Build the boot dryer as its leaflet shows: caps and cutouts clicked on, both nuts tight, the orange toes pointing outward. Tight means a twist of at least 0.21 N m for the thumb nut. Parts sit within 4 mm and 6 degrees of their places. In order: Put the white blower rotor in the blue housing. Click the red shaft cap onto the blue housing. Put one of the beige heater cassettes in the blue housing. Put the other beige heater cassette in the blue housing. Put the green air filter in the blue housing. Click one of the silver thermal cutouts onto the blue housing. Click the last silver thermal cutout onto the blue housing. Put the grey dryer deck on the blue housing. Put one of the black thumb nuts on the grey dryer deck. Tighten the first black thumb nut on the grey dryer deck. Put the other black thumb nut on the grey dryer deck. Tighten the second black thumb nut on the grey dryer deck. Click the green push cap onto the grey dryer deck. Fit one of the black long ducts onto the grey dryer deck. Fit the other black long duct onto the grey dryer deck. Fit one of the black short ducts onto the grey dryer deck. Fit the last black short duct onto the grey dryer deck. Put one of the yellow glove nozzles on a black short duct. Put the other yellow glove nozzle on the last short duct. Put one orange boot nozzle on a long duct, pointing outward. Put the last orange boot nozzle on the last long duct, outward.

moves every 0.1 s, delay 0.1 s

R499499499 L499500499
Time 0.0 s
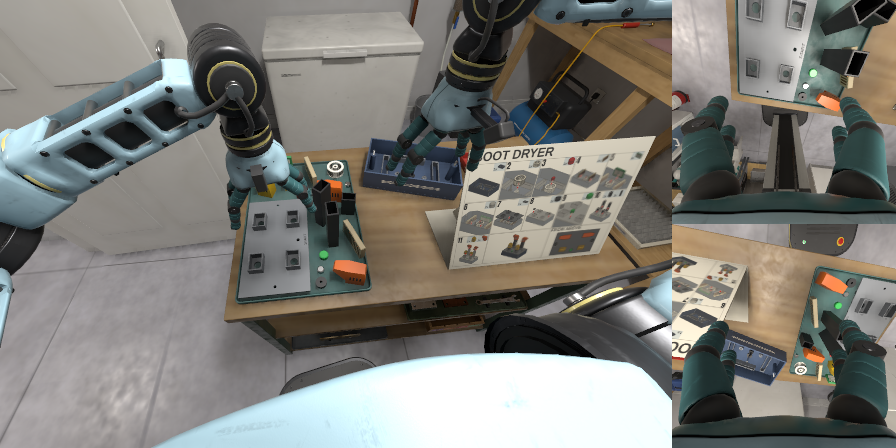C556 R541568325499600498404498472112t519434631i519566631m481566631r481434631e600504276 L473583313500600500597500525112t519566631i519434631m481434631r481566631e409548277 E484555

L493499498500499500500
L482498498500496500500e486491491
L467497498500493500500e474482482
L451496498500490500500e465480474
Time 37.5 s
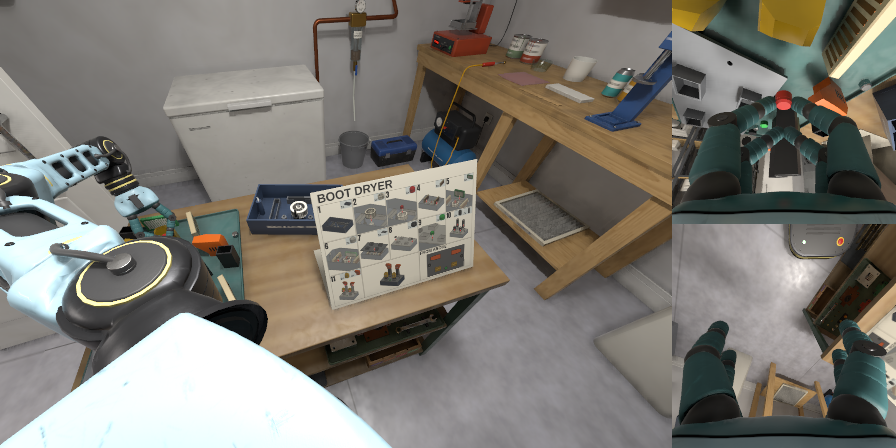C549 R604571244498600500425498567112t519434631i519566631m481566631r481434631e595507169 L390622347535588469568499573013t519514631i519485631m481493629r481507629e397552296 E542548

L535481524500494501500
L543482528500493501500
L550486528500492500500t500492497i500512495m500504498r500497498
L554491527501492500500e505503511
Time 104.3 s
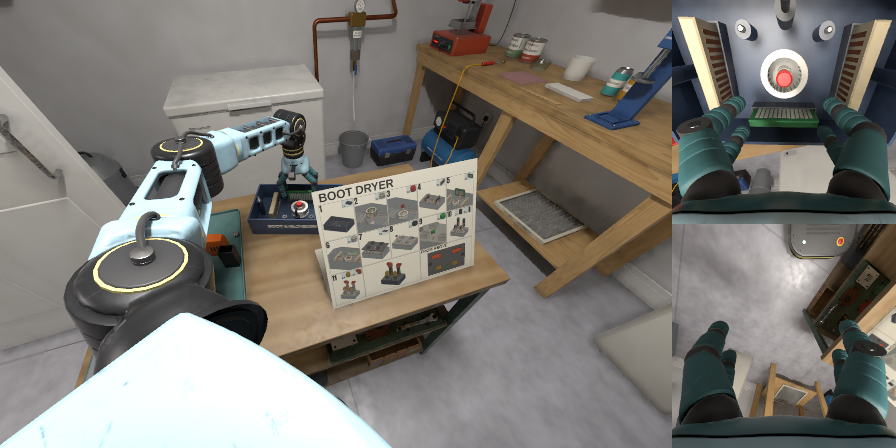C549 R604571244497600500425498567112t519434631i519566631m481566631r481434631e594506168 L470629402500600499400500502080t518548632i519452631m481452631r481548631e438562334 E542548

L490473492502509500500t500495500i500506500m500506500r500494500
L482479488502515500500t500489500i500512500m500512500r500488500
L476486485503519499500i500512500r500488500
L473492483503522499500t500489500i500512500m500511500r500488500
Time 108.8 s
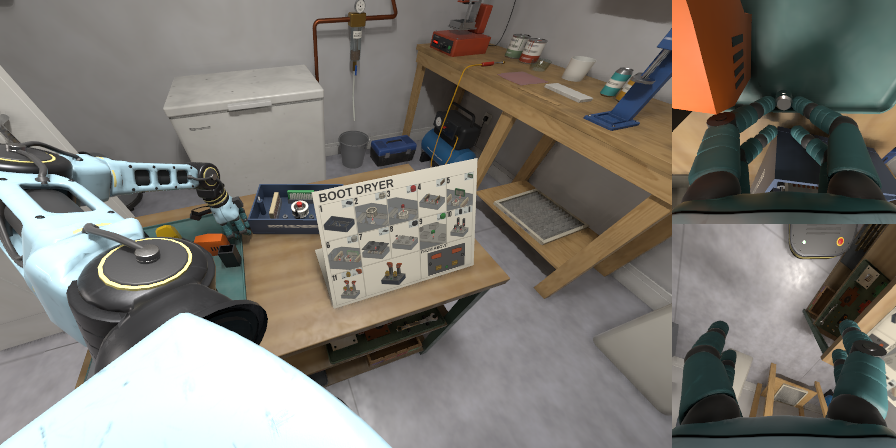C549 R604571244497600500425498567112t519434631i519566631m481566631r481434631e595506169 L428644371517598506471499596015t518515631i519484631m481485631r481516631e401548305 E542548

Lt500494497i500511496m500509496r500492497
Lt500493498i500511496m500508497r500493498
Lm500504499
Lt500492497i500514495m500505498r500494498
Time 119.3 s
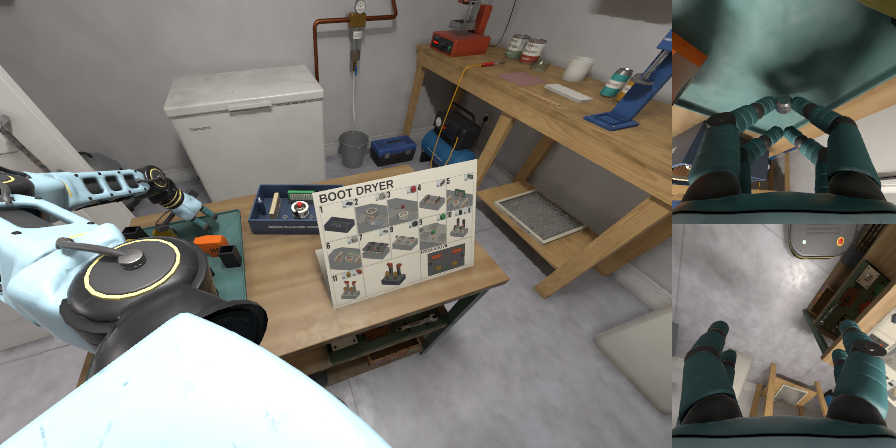C549 R604571244498600500425498567112t519434631i519566631m481566631r481434631e595507169 L401640378520593532417499556014t518514631i519484631m481491628r481507629e397550296 E542548

L515507507i500504499m500497501r500503501
L511509505500499500500t500498499i500503499m500497501r500503501
L507508503
L504505501t500497499i500505498m500499500r500501500
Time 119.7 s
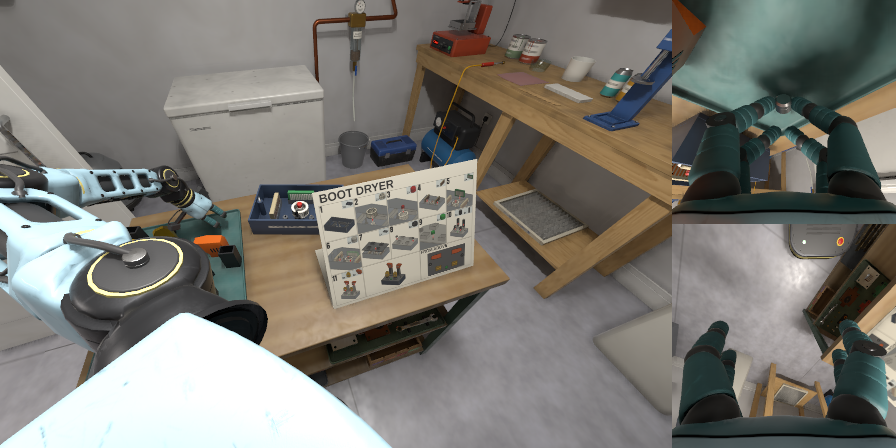C549 R604571244498600500425498567112t519434631i519566631m481566631r481434631e595507169 L406642381520592533415499553014t518514631i519484631m481489629r481509630e398550299 E542548

Lt500496499i500507498m500502499r500498499
Lt500495498i500508497m500504498r500496498
Li500509497
Lm500503499
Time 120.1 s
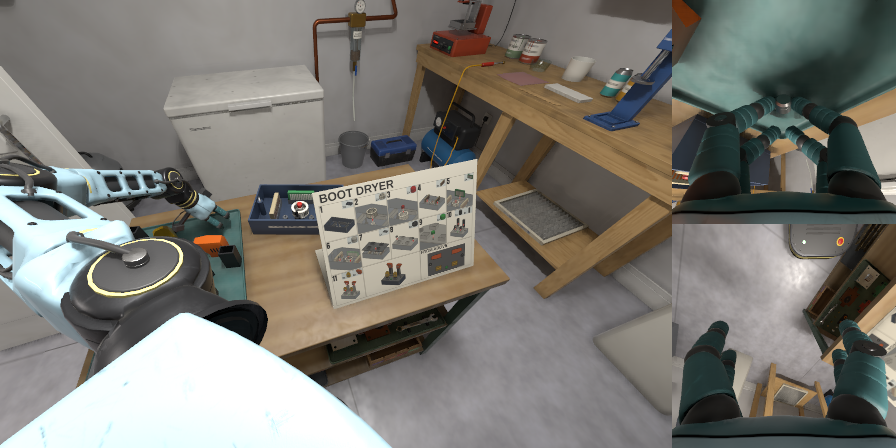C549 R604571244497600500425498567112t519434631i519566631m481566631r481434631e595507169 L407643382519593533415499553014t518514631i519484631m481489629r481509629e399550300 E542548

hold
Lt500495499
hold
L499500499t500496499i500507498
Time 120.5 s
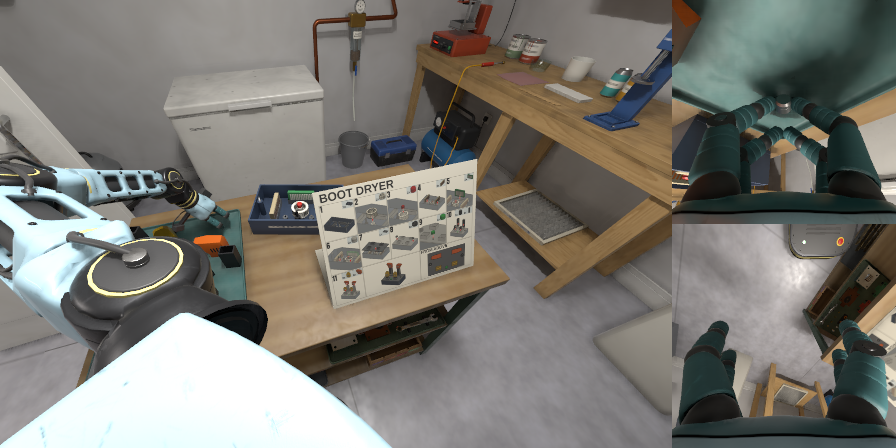C549 R604571244497600500425498567112t519434631i519566631m481566631r481434631e595507169 L407643382519593533415499553013t518514631i519485631m481492628r481507628e399550300 E542548

Lt500499499i500502499
Lt500501499i500499500m500499500r500501500
Lt500503500i500497500m500496500r500503500
Lt500504500i500496500r500504500
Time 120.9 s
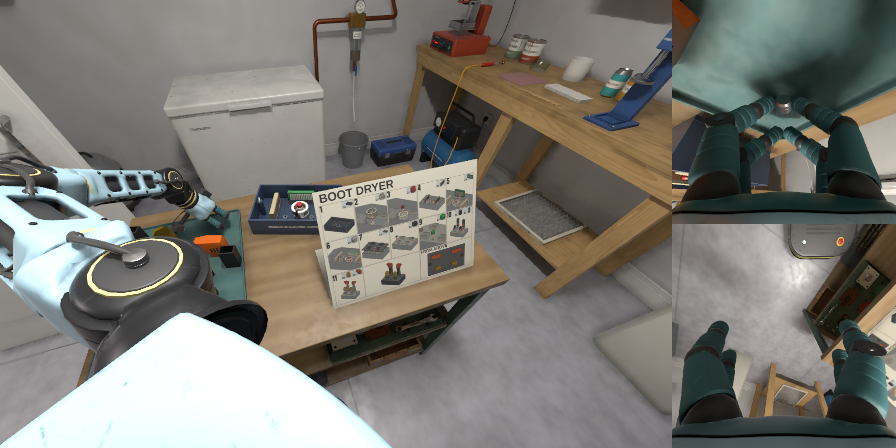C549 R604571244497600500425498567112t519434631i519566631m481566631r481434631e595507169 L407644382519593533415499553015t518515630i519483631m481491628r481507628e399550300 E542548

Li500497500m500496500
Li500497500
hold
Li500498500
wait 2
L500499498504500498500
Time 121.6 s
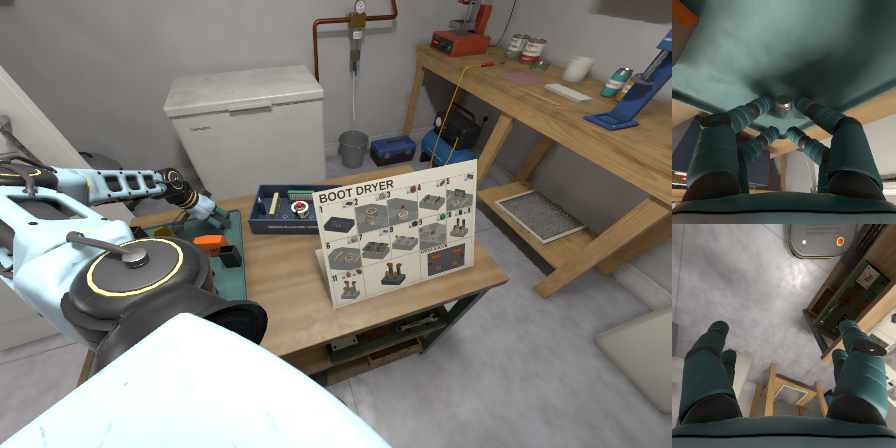C549 R604571244497600500425498567112t519434631i519566631m481566631r481434631e595507169 L407644382519593533415499553022t518518631i519480631m481487628r481511628e399550300 E542548

L500499497507500496500
L499499497510500494500e491509482
L499499496511500494500e491511479
L498499496512500493500
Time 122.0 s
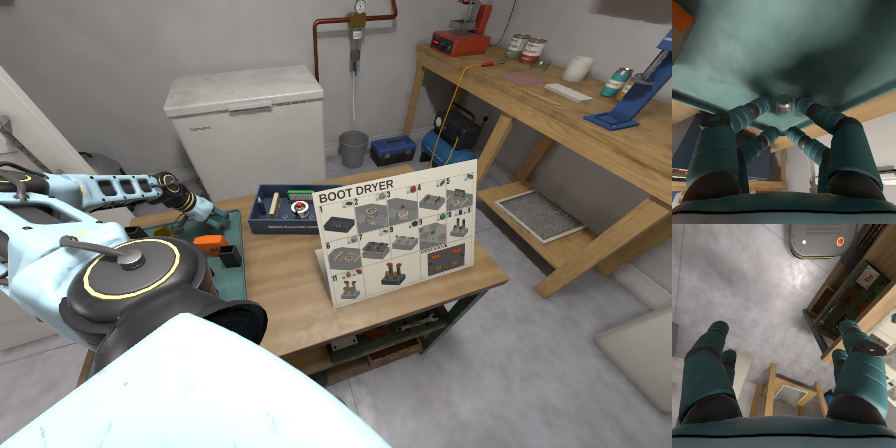C549 R604571244497600500425498567112t519434631i519566631m481566631r481434631e595506169 L407643381523589539415499553023t518519631i519479630m481487628r481511628e397551298 E542548

L498499496512500493500i500500501
L498499497512500493500
L499499497511500493500
L499499497511500493500
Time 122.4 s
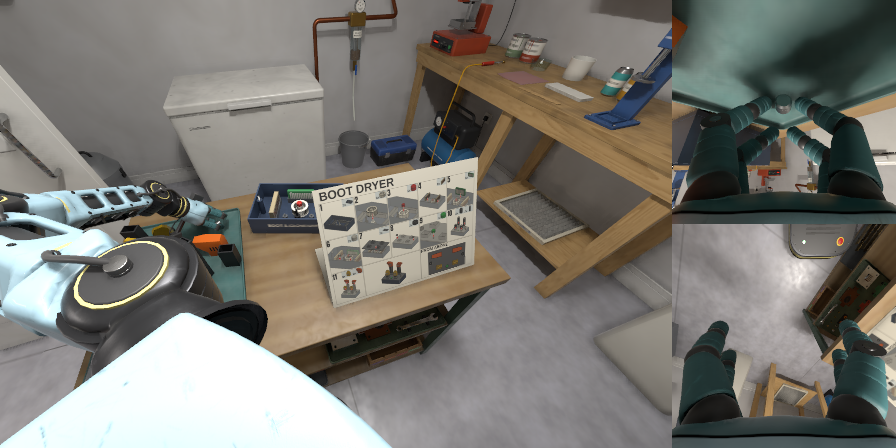C549 R604570244497600500425498567112t519434631i519566631m481566631r481434631e594506169 L406641381529582550415498552023t518519631i519479631m481487628r481511628e395554291 E542548

L499499497512500493500
L499499497512500493500
L499499497511500493500
L500500498508500495500i500501500
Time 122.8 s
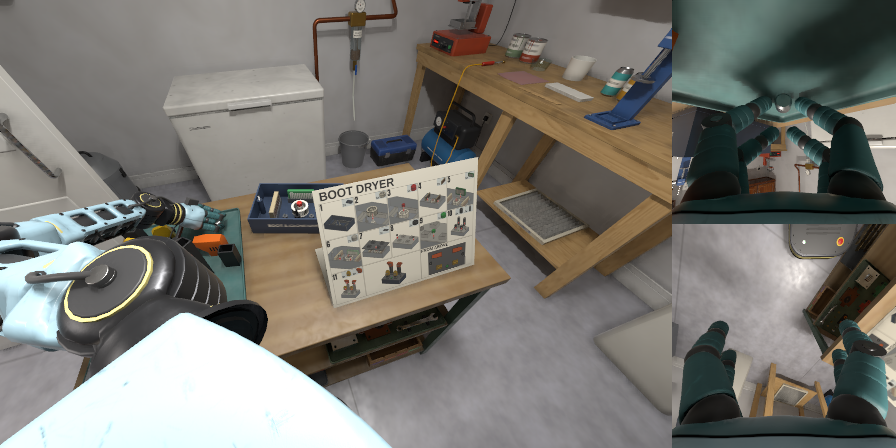C549 R604570244497600500425498567112t519434631i519566631m481566631r481434631e595506169 L406641380535573559415498552023t518519631i519479631m481487628r481511628e393561283 E542548

Lm500499501r500503501
hold
Li500502499m500498501r500504501
L500499499
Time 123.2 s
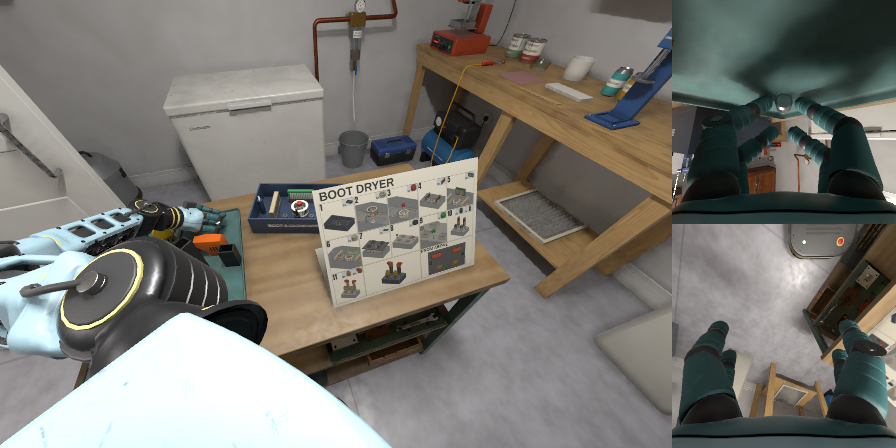C549 R604570244497600500425498567112t519434631i519566631m481566631r481434631e595506169 L406641380537568563415499552022t518519631i519480631m481486629r481513629e394566280 E542548

hold
Lt500496500i500505500m500500502r500500502
Li500504501
hold
Li500503499m500502499r500498499
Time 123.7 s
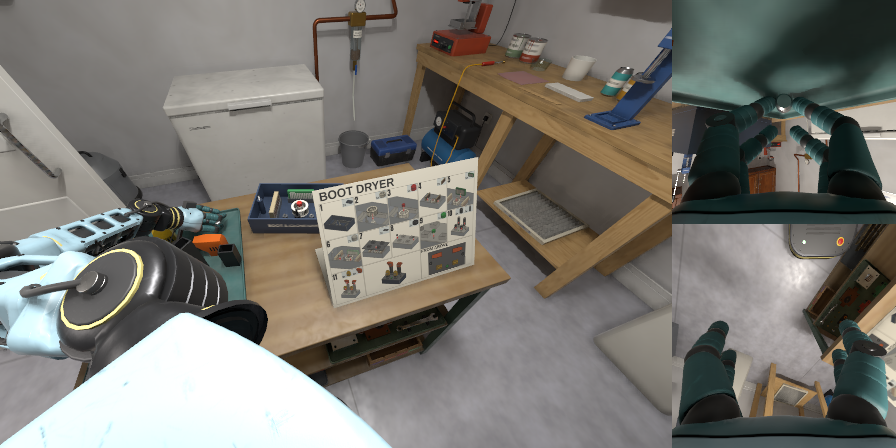C549 R604570244498600500425498567112t519434631i519566631m481566631r481434631e595506169 L406641380537568563415499552016t518516631i519484631m481485631r481515631e394566280 E542548

Lt500496498i500507496m500507497r500494497
hold
L500499499t500496499i500505498m500504499r500496499
Lt500497500i500504500m500500501r500500501
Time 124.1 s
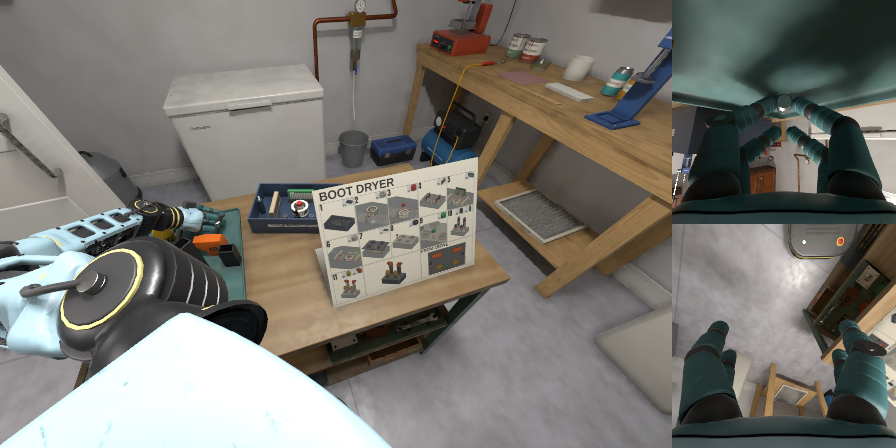C549 R604570244498600500425498567112t519434631i519566631m481566631r481434631e595506169 L406641380537568563415499552014t518515630i519485630m481490629r481511629e394566280 E542548

Lm500499501
hold
Li500505498
hold
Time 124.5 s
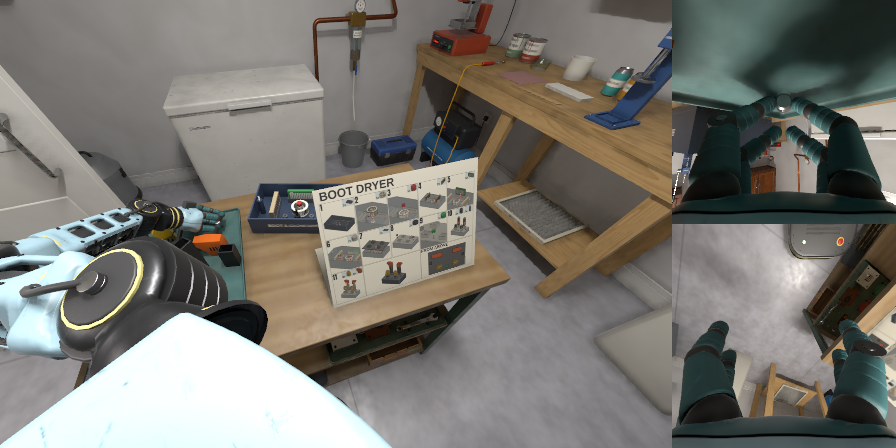C549 R604570244498600500425498567112t519434631i519566631m481566631r481434631e595506169 L406641380537568563415499552014t518515631i519484631m481490629r481511630e394566279 E542548

hold
L500498499
L500496499
L500495500496500503500
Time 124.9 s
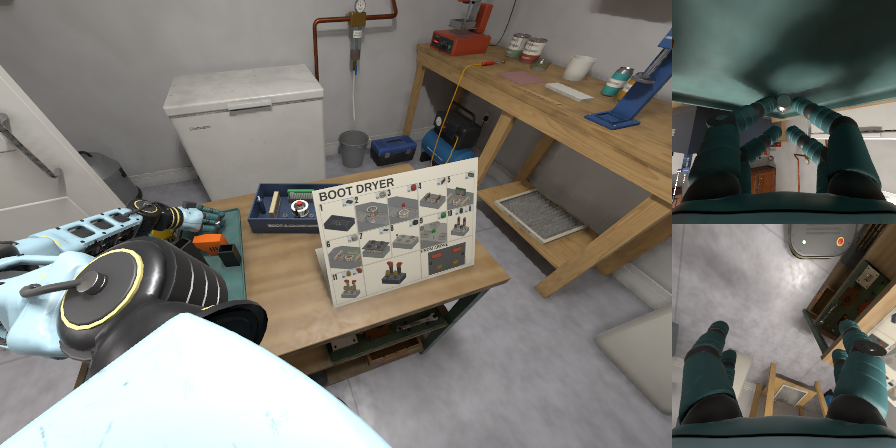C549 R604570244498600500425498567112t519434631i519566631m481566631r481434631e595506169 L406641380537568563415499552014t518515631i519485631m481490629r481511630e394566279 E542548

L501495501491500506500
L502496502487500508500
L503498502485500509500
L504499503484500509500
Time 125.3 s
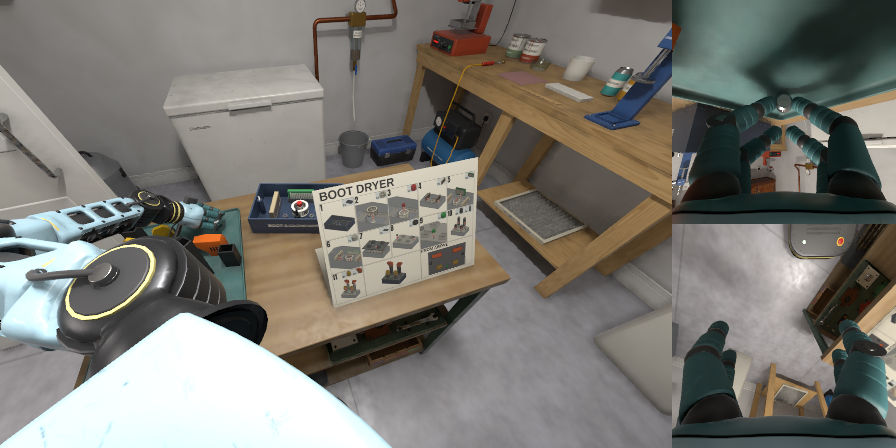C549 R604570244498600500425498567112t519434631i519566631m481566631r481434631e595506169 L406640380533575556415498552014t518515631i519485631m481490629r481511630e393560283 E542548

L503500503484500510500
L503501502484500510500
L503502502484500510500e512484529
L503502502484500510500e512491527
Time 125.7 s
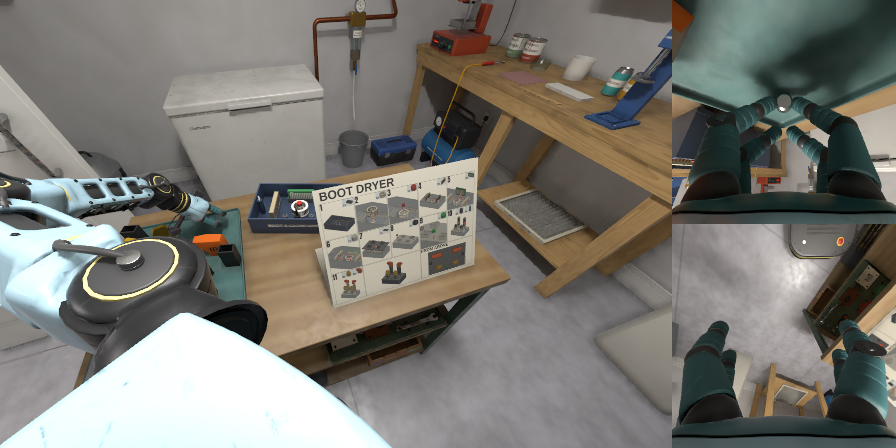C549 R604570244498600500425498567112t519434631i519566631m481566631r481434631e595506169 L407640381525587542415499553014t518515631i519485631m481490629r481511630e396550294 E542548

L502502502484499510500
L502501502484500510500
L502501501484500510500
L502501501484500510500
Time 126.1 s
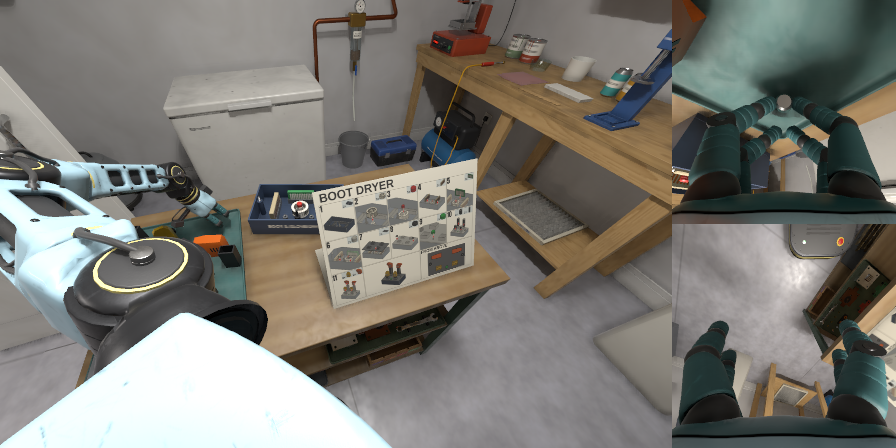C549 R604571244498600500425498566112t519434631i519566631m481566631r481434631e595507169 L407642382515595526415499553014t518515631i519485631m481490629r481511630e400549302 E542548

L502501501484500510500
L501502501484500510500
L501503502484500510500
L501503502484500510500
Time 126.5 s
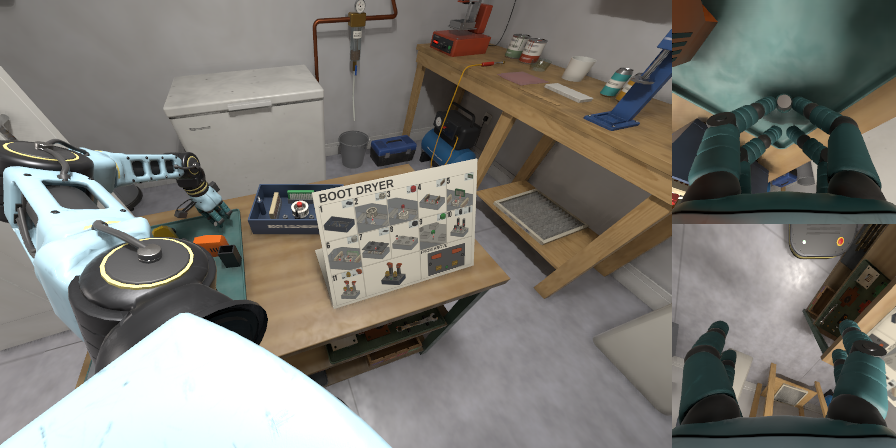C549 R604571244498600500425498567112t519434631i519566631m481566631r481434631e595507169 L407643382505599509415500553014t518515631i519485631m481490629r481511630e404550310 E542548

L502504501485500509500t500495498i500506498m500502499r500497499
L501503500489500507500i500507498m500503499
Lt500494498i500508498r500496499
Lt500496498i500507498r500498499
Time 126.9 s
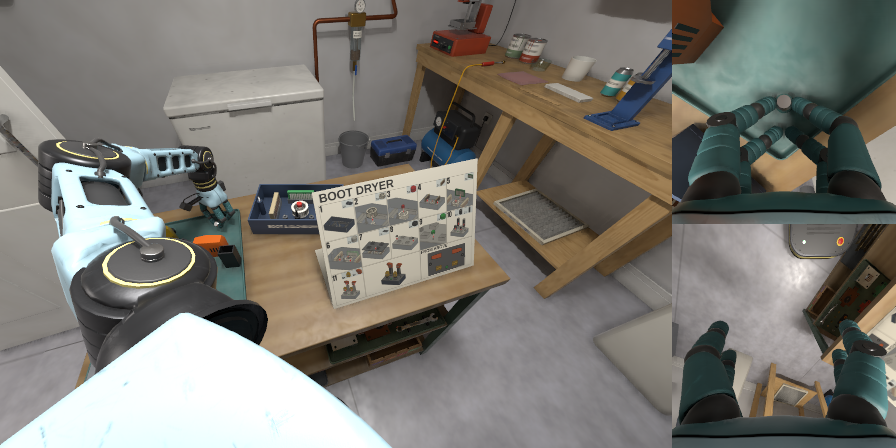C549 R604571244498600500425498567112t519434631i519566631m481566631r481434631e595507169 L408645383497600494415500553013t518514631i519485631m481492629r481509629e411554317 E542548

Lt500497500i500505499m500499501r500501501
hold
Lt500497499
Lt500498499i500504499r500501500
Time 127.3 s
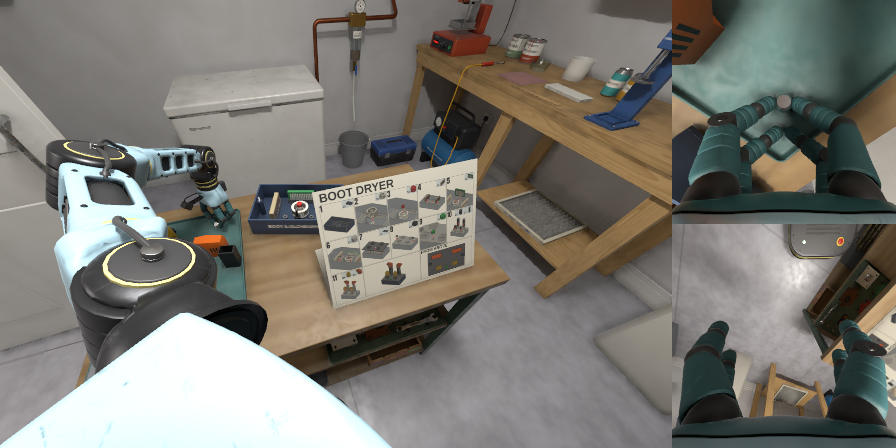C549 R604571244498600500425498567112t519434631i519566631m481566631r481434631e595507169 L407645383496600493415500553014t518515631i519485631m481491629r481509630e412555318 E542548

Lt500499500i500501500r500500499
Lt500501500i500499500
Lt500503500i500497500m500497500r500503500
Lt500505500i500495500m500495500r500505501
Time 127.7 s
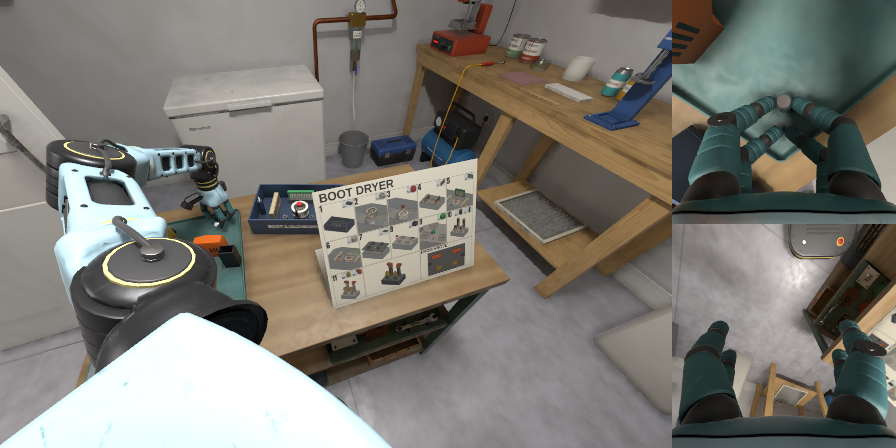C549 R604571244497600500425498567112t519434631i519566631m481566631r481434631e595507169 L408645383495600493415500553016t518515631i519483632m481491630r481509629e412555318 E542548

Lt500507500i500494500m500491501r500510502
Lt500504500i500497499m500491501r500509501
Lm500493501r500507501
Lm500495501r500504501
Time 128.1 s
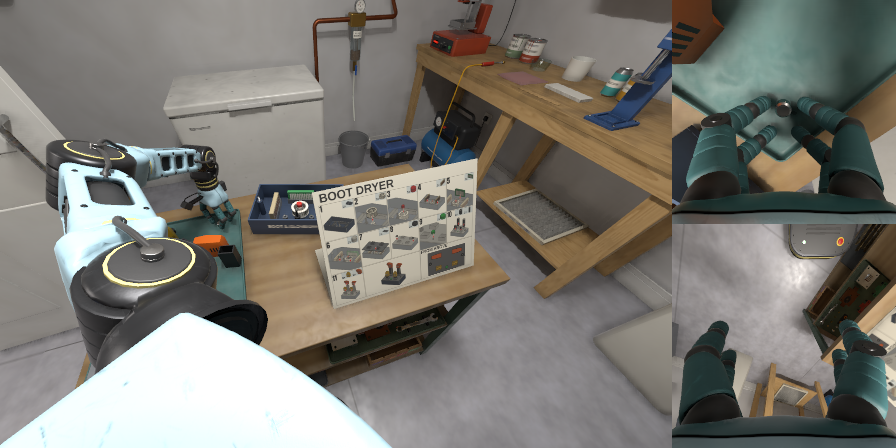C549 R604571244497600500425498567112t519434631i519566631m481566631r481434631e595507169 L408645383496600493415500553027t518522631i519479631m481483630r481518631e412555318 E542548

hold
Lr500502500
Lr500501500
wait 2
L501498499503501499500
L501498499505502497500
L502498500508504495500
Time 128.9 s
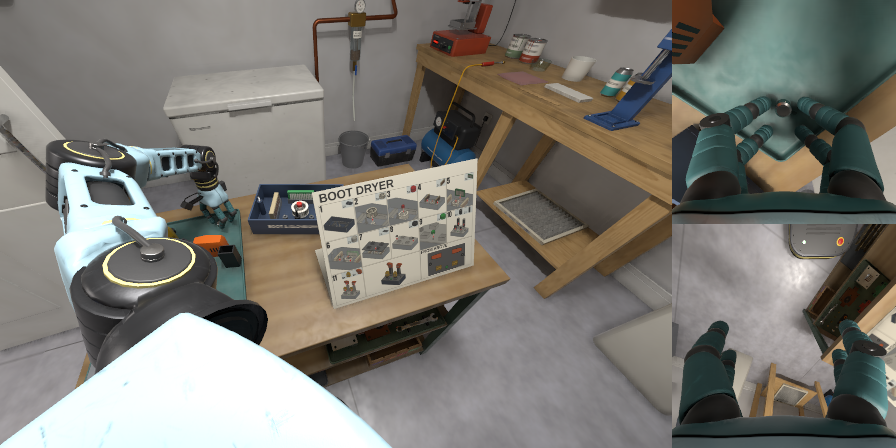C549 R604571244497600500425498567112t519434631i519566631m481566631r481434631e595507169 L408645383496600493415500553026t518521631i519479631m481479631r481521631e411555318 E542548

L501499500511505493500
L502499500513506491500
L502498500513506491500
L501498499511505492500
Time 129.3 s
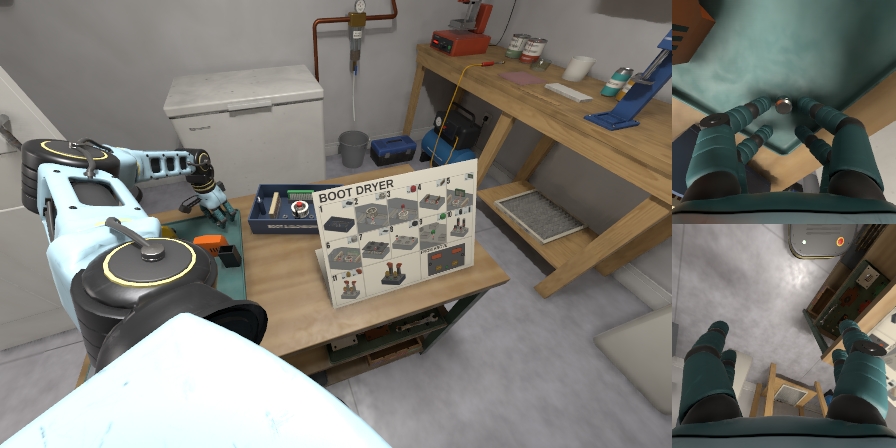C549 R604571244497600500425498567112t519434631i519566631m481566631r481434631e595507169 L408645383502600504418500557026t518521631i519479631m481479631r481521631e408553314 E542548

L501498499509504494500
hold
hold
hold
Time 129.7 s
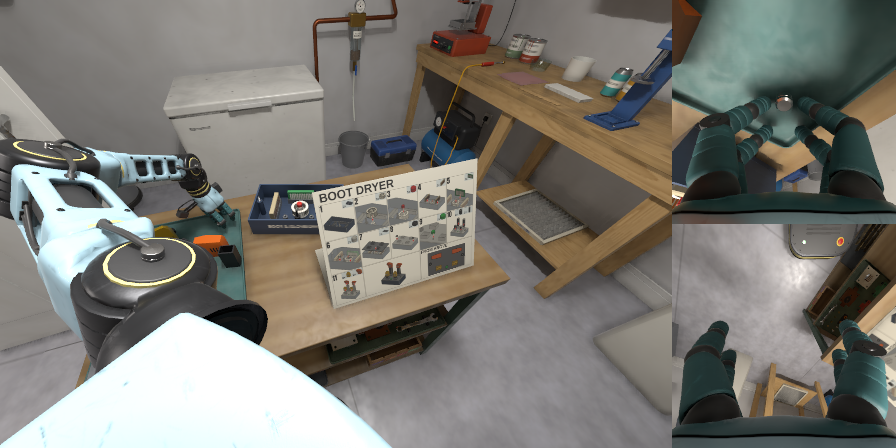C549 R604571244497600500425498567112t519434631i519566631m481566631r481434631e595507169 L409644384510599514421499561026t518521631i519479631m481479631r481521631e405550311 E542548

hold
hold
L500499499
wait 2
Lt500495500i500504501m500505500r500495500
hold
Lt500495500i500504500m500505500r500495500
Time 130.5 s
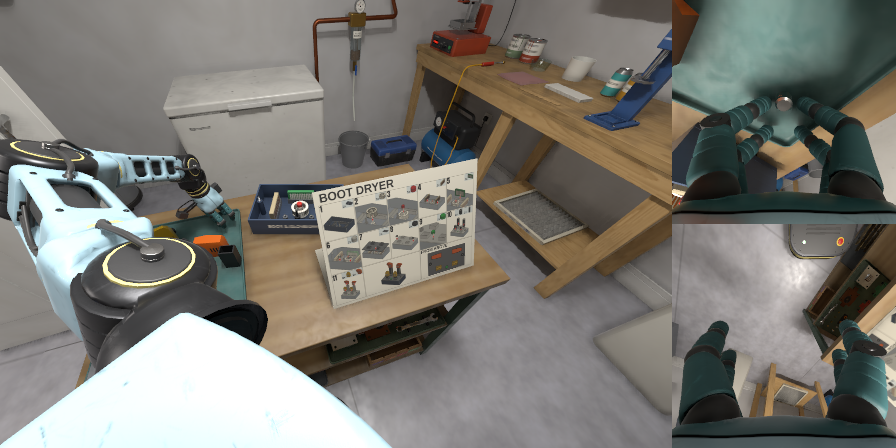C549 R604571244497600500425498567112t519434631i519566631m481566631r481434631e595507169 L409644384510598514421499561023t518519631i519480631m481481631r481519631e405550310 E542548

L500500499t500495500i500505500m500504500r500496500
Lt500497499i500505498m500505498r500495498
Lt500494498i500510497m500510497r500491497
Lt500493497i500512496m500511496r500489496
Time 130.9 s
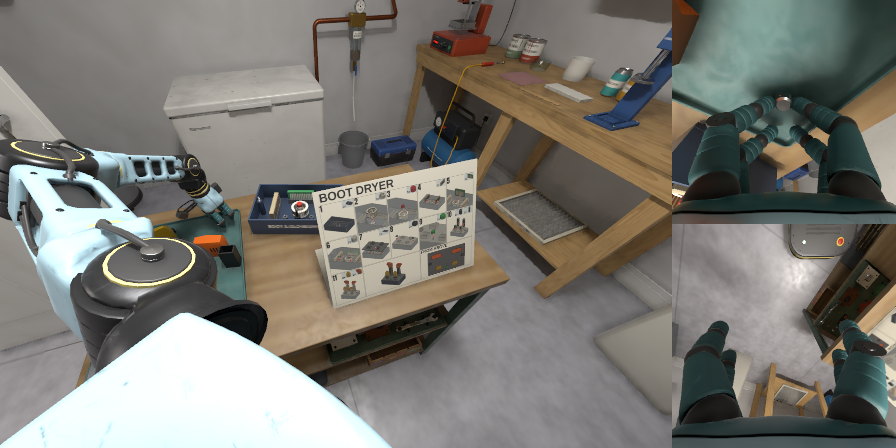C549 R604571244497600500425498567112t519434631i519566631m481566631r481434631e595507169 L409644384510598514421499561015t518515631i519484631m481487631r481514630e405550310 E542548

hold
Lt500493498i500511496m500506498
L500499499t500494498i500509497m500502499r500498499
Lt500496499i500506499m500499501r500502501
L500498499t500497499i500504499m500497501r500503501
L500496499
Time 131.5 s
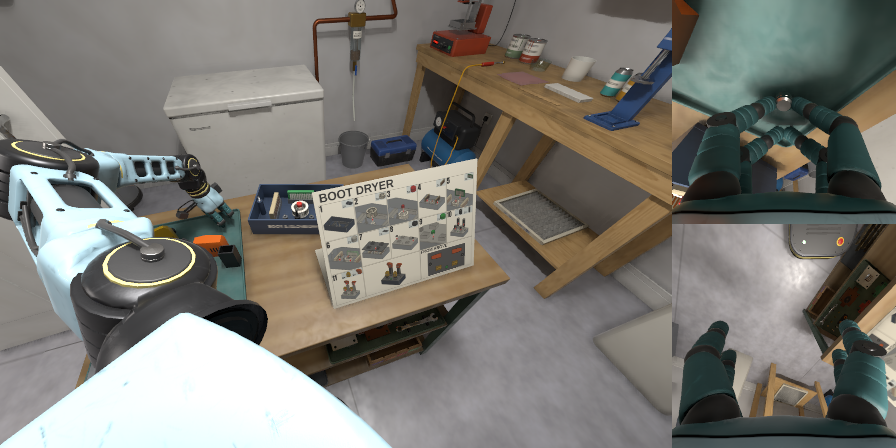C549 R604571244497600500425498567112t519434631i519566631m481566631r481434631e595507169 L409644384510598514421499561013t518514631i519485631m481493629r481507628e405551310 E542548

L501493499i500505498
L500489499
L500489498
hold
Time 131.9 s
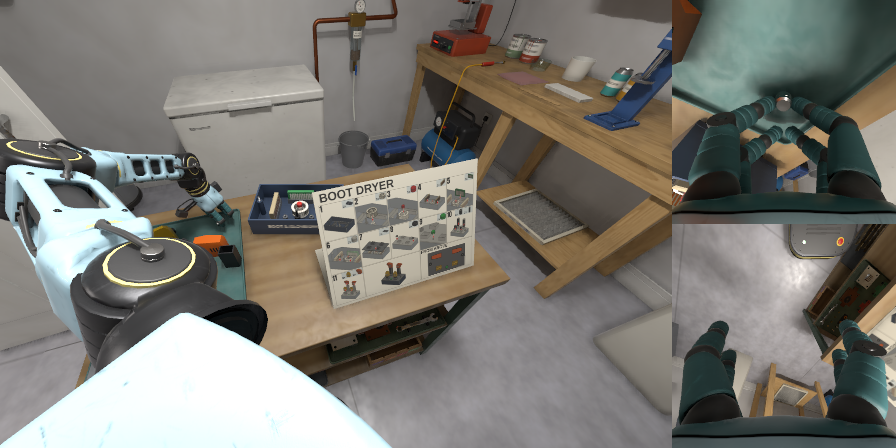C549 R604571244498600500425498567112t519434631i519566631m481566631r481434631e595507169 L409643384510598514421499561014t518514631i519484631m481491629r481509629e404550310 E542548

hold
hold
hold
L502493499
L504485498
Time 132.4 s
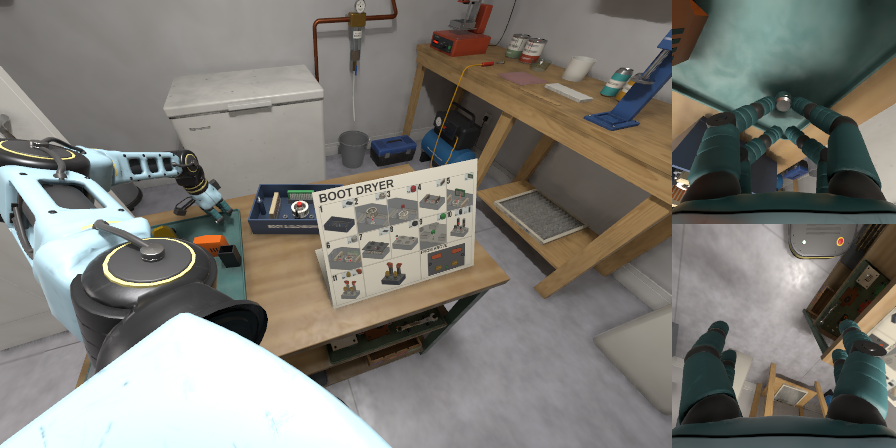C549 R604571244497600500425498567112t519434631i519566631m481566631r481434631e595507169 L409641384510598514421499561014t518514631i519484631m481491629r481509629e404549309 E542548

L506473497
L508464497e491494486
L512460498i500506498m500501500r500499500e492493486
L516462499t500496499i500508498m500502499r500498500
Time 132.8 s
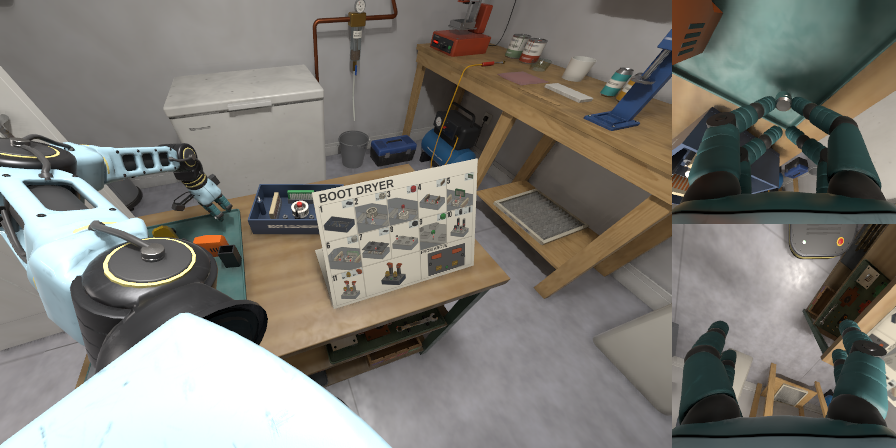C549 R604571244498600500425498567112t519434631i519566631m481566631r481434631e595507169 L410635383510598514421499561014t518514631i519484631m481491629r481510629e402547306 E542548

L525471499500501500500t500495499i500509497m500503499r500497499
L533480499t500494498i500510496m500504498r500496498
L539486499500502499500
L541489499500502499500t500497498i500506498m500499500r500501500
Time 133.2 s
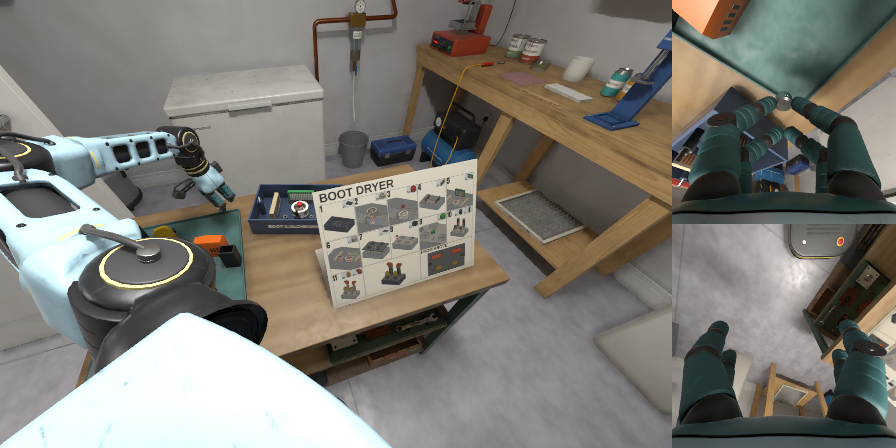C549 R604571244498600500425498567112t519434631i519566631m481566631r481434631e595506169 L417625384510598515421499562013t518514631i519485631m481493629r481507629e401546304 E542548

L542489499t500497499i500504499m500498501r500503501
L543489499500502500500
L544491499500502500500
L545494500i500505498
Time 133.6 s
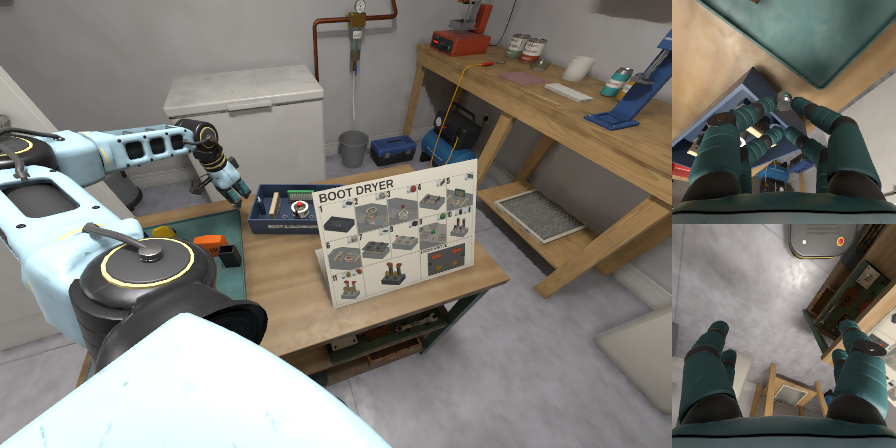C549 R604571244498600500425498567112t519434631i519566631m481566631r481434631e595507169 L430622384511598514422499563014t518515631i519484631m481492629r481509629e402545306 E542548

L545497500500502499500
L546500500500502499500
L546502500500502499500
L545503500500502500500
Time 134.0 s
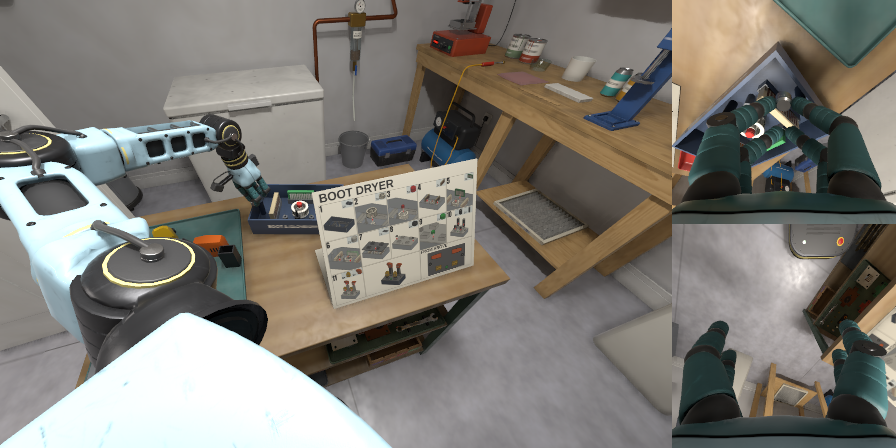C549 R604571244498600500425498567112t519434631i519566631m481566631r481434631e595506169 L442620384511598514424499564014t518515631i519484631m481492629r481510629e405547310 E542548

L544503500500502500500
L541505499
L531514499
L521523499500501499500
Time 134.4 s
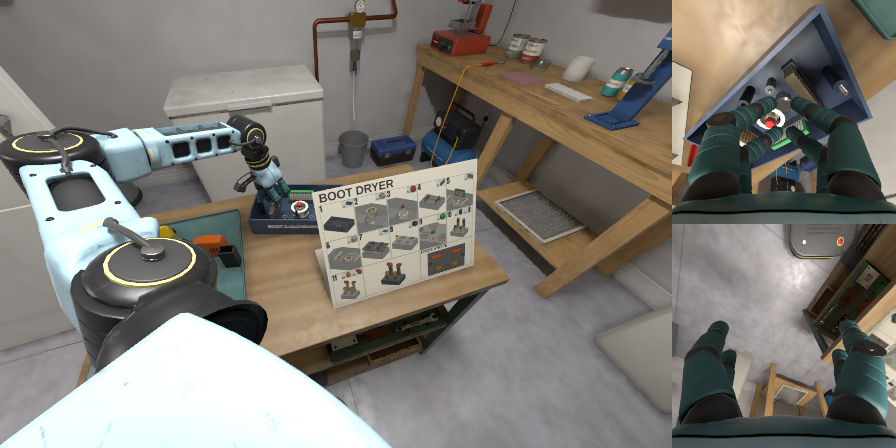C549 R604571244498600500425498567112t519434631i519566631m481566631r481434631e594507169 L458622384511598514425499566014t518515631i519484631m481491629r481510629e409550315 E542548

L510526499
L504523498i500506498r500499500
L501514498t500496499i500507498m500501500r500498500
Li500506498r500499500
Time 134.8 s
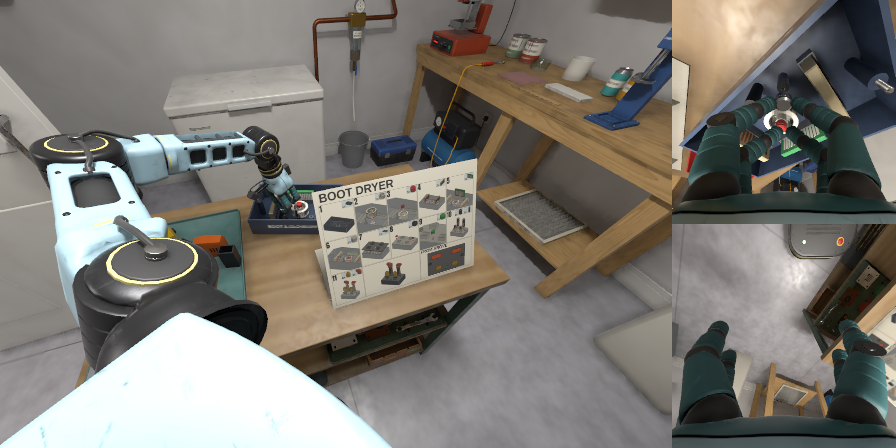C549 R604571244497600500425498567112t519434631i519566631m481566631r481434631e594507169 L463628384512598513426500567014t518515631i519484631m481491629r481510629e412553319 E542548

Lt500497499m500499500
L500500499i500505498r500501500
hold
Li500505499
hold
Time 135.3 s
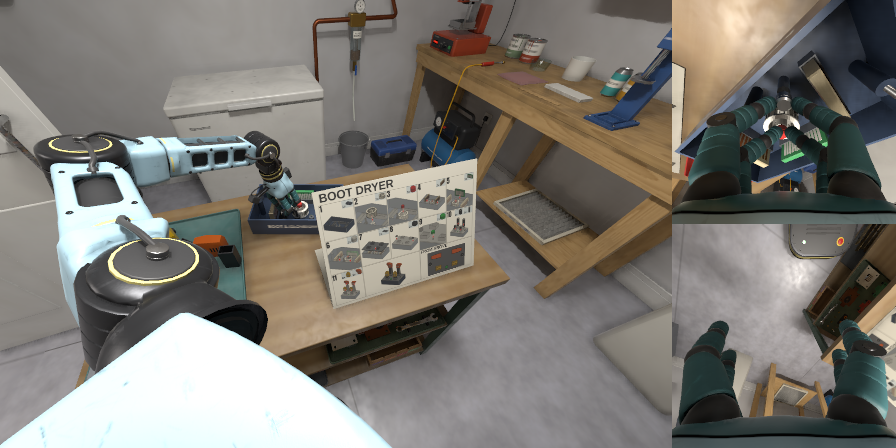C549 R604571244497600500425498567112t519434631i519566631m481566631r481434631e594507169 L463631384512598513426500567014t518515631i519485631m481491629r481509629e412553319 E542548

hold
L501501498
L501503498
L501504498
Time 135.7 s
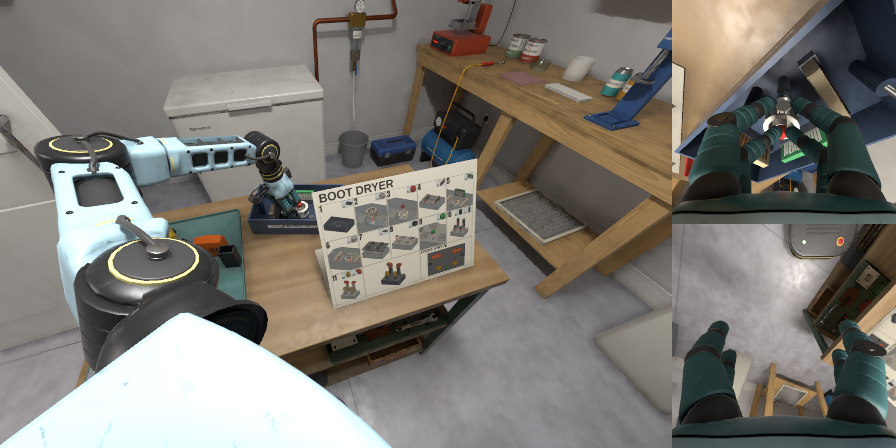C549 R604571244497600500425498567112t519434631i519566631m481566631r481434631e594507169 L463631384512598513426500567014t518515631i519484631m481491629r481509629e412553319 E542548

L500504499
L500504499
L500503499
L500503499
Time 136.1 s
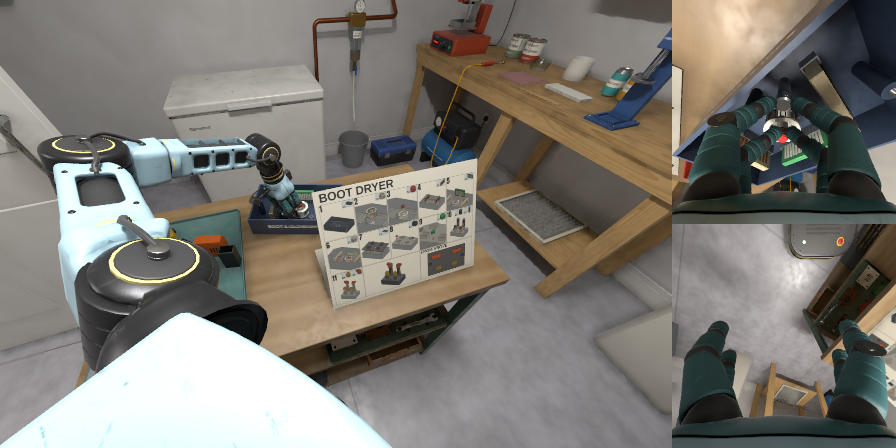C549 R604571244497600500425498567112t519434631i519566631m481566631r481434631e594507169 L463633384512598513426500567014t518515631i519484631m481491629r481509629e413553319 E542548

L500502499
hold
hold
hold
